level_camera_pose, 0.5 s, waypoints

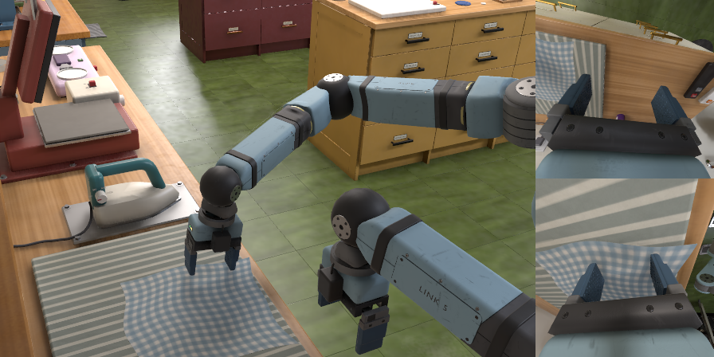R -96 769 981, -13 99 -5, 91 14 38, 73. L 131 618 667, 0 100 0, 42 0 -91, 94. Camera 1674, 1 50 86, 100 -2 0
R476692495487599495591514538073 L533655417500600500542500409094

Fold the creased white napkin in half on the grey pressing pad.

R493686505445579475573561532020
